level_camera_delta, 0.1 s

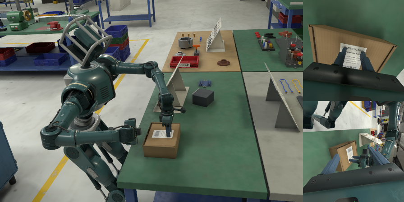R -146 764 1182, 6 47 88, -1 -88 47, 90. L 24 898 1342, 1 100 0, -20 0 -98, 42. Base. Camera 986, -4 46 89, 100 8 0

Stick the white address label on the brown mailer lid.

R500500500 L494502501500500501500
